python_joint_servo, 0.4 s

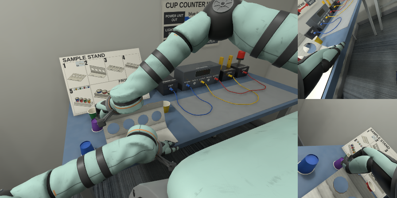R joints 127 8 -112 87 -142 54 -79, 501 192 110, 21 15 -97, 89 37 25, 0, tips 29 54 86, 17 35 54, 5 34 54. L joints 48 45 -62 135 59 -85 72, 331 32 -3, -11 -5 -99, -69 72 4, 24, tips 46 -87 62, 22 -120 81, 4 -129 86. Torso joints 210. Base. Camera 53 185 444, 80 -31 -51, -38 -93 -4
right.servo_j([2.214, 0.144, -1.962, 1.515, -2.486, 0.936, -1.384])
right.gripper.move(0.000)
right.move_thumb(0.029, 0.054, 0.086)
right.move_index(0.017, 0.035, 0.054)
right.move_middle(0.005, 0.034, 0.054)
left.servo_j([0.831, 0.780, -1.084, 2.355, 1.036, -1.490, 1.258])
left.gripper.move(0.024)
left.move_thumb(0.046, -0.087, 0.062)
left.move_index(0.022, -0.120, 0.081)
left.move_middle(0.004, -0.129, 0.086)
torso.move(0.210)
base.move(0.000, 0.000, 0.000)

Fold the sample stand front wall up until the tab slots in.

right.servo_j([2.202, 0.146, -1.958, 1.463, -2.375, 0.885, -1.485])
right.move_middle(0.004, 0.033, 0.054)
left.servo_j([0.844, 0.774, -1.093, 2.336, 1.073, -1.505, 1.263])
left.gripper.move(0.009)
left.move_thumb(0.047, -0.088, 0.063)
left.move_middle(0.002, -0.115, 0.098)
